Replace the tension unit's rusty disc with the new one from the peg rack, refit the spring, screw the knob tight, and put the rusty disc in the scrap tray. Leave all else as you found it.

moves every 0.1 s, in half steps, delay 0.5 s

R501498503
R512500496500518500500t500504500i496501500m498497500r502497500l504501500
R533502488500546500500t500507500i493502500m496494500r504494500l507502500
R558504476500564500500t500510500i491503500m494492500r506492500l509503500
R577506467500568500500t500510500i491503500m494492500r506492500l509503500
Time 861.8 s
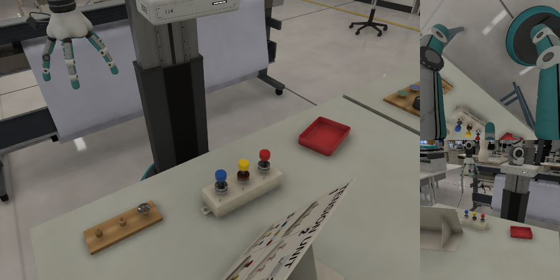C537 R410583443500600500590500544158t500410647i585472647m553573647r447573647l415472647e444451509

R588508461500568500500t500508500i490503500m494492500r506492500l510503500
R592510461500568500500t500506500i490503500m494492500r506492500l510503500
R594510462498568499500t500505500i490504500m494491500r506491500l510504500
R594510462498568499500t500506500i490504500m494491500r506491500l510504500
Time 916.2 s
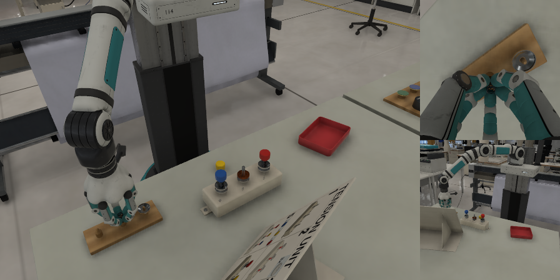C537 R439643368500600500552500414012t500486647i514496646m509512647r493511647l488496647e450526454

Ri501500500
Ri499500500l499500500
R501490503
R505470504
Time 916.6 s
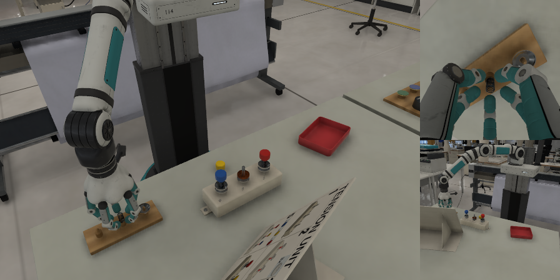C537 R439643368500600500552500414033t500475647i524492646m515520646r486520646l477493646e450526454

R514448508
R535432515
R557428524498500499500
R576436530
R586448534
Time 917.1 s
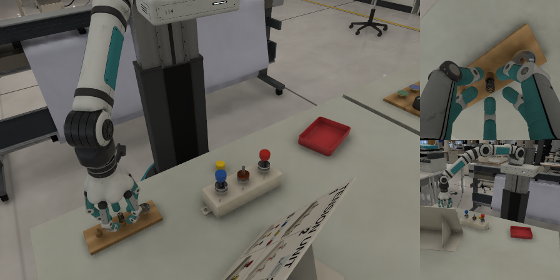C537 R439643368500600500552500414038t500473647i526492647m516522646r484522647l475492646e450526454

R591462536
R594470540
R597478538
R597484538499498497500
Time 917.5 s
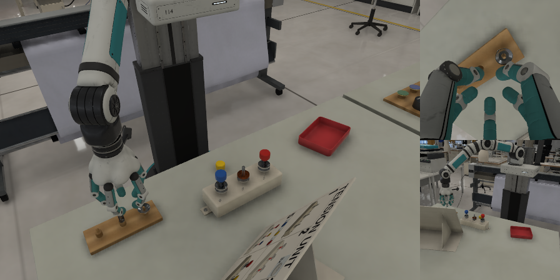C537 R446630371500600499552499415038t500473647i526492647m516522646r484522647l474492646e454510456

R597490537
R597496537
R597502537
R595506538
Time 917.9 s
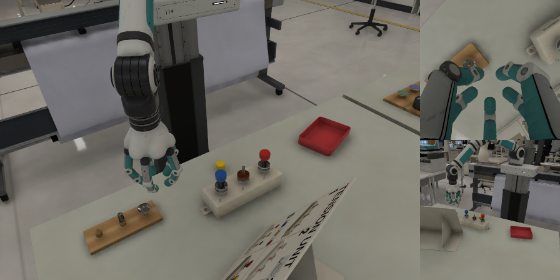C537 R466621378500600499552499414038t500473647i526492647m516522646r484522647l474492646e464497461

R595514538498500499500
R587526535
R566544528
R541554517
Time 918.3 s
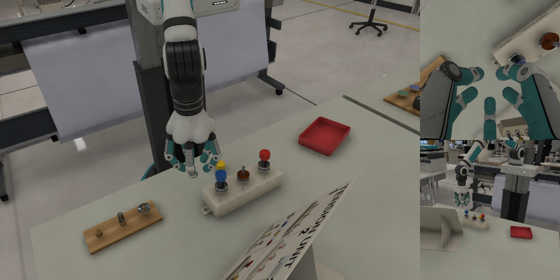C537 R488619386501600498552498415038t500473647i526492647m516522646r484522647l474492646e474491464

R517556507
R502548501499498497500
R497534501
R497520501
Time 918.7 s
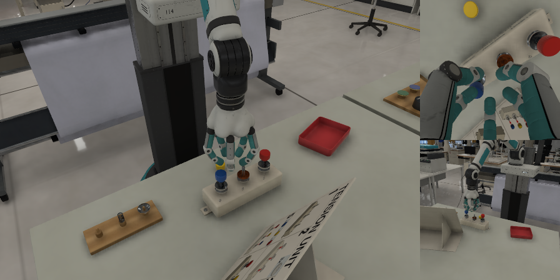C537 R508623393501600497552497415038t500473647i526492647m516522646r484522647l474492646e485491467

R497510501
R497504501
R497502501
hold
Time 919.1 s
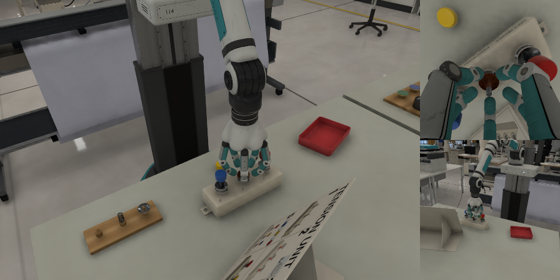C537 R514635395501600497553497415038t500473647i526492647m516522646r484522647l474492646e489499464

R499500502
Ri501501500
hold
hold
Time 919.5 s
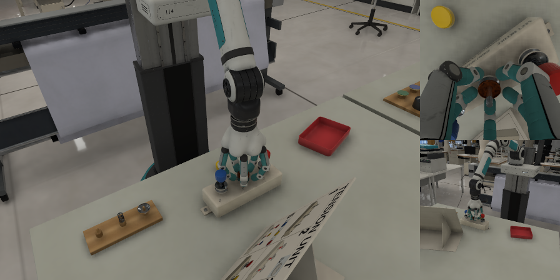C537 R514638395502600497553497415038t500473647i526491647m516522646r484522647l474492646e489501463

hold
hold
R497498501
R496498500
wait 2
Rt500504500i497500500m499498500r502498500l502501500
Rt500503500
Rt500503500m499498500l502501500
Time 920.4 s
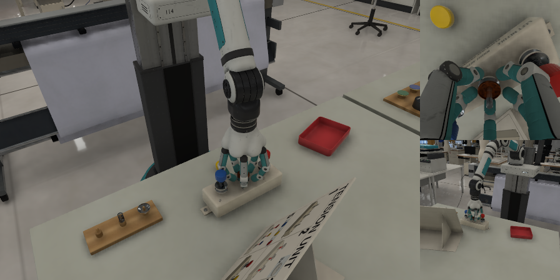C537 R514639395502600497553497415038t500473647i526492647m516522646r484522647l474492646e489502463

Rt500504500i498501500m499498500r501498500l502501500
Ri498501500m499498500r501498500l502501500
Ri498501500m498498500r501498500l502501500
Ri498501500r501498500l502500500
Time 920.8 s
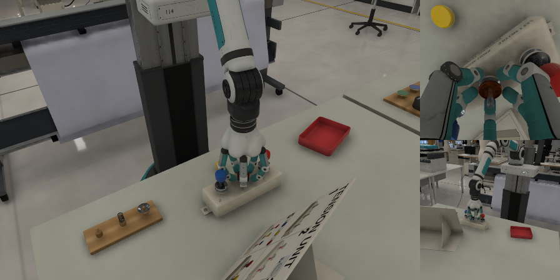C537 R514639395502600497553497415036t500475647i525492647m515521646r485521647l475492646e489502463

Rt500502499i498501500m498498500r502498500l502500500
Rt500503499i497501500r502498500l502500500
Rt500504499m499498500r502498500l502501500
Rm499498500r502497499
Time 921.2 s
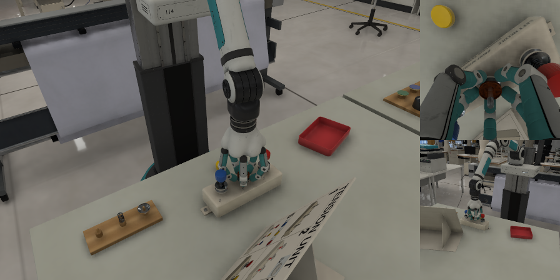C537 R514639395502600497553497415030t500479647i523493647m514519646r486519647l477493646e489502463

Rr503496498
Ri498500499
R497496501t500502499i497500499m498498500r503496498
R497492501i496500498
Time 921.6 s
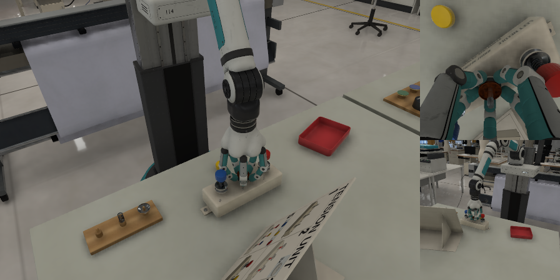C537 R514639395502600497553497415027t500479647i520494647m513518647r487518647l479493646e489502463

R497488501t500500498
R497484501t500498500i501500500m500500499r499502500
R499480502t500498501m501501500r498502501
R499502502m501501500r498502501
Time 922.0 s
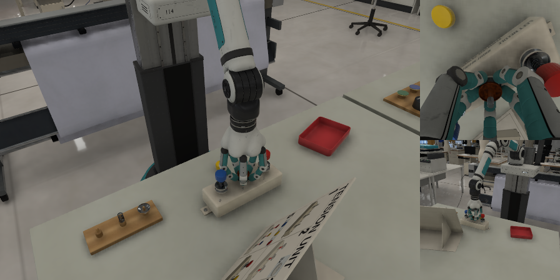C537 R514638395502600497553497415025t500480647i520494647m513517647r488516647l480494647e489502463

hold
hold
hold
hold
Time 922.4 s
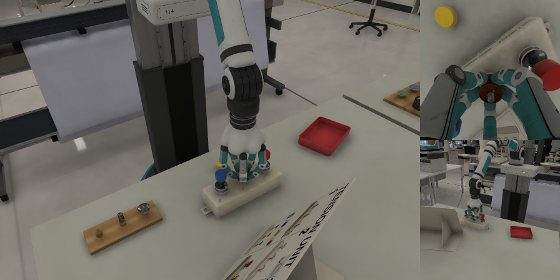C537 R514636395502600497553497415022t500480646i517494646m511516647r489515646l481494646e489500464

R497486501
R497476501
R497470501
R497472503
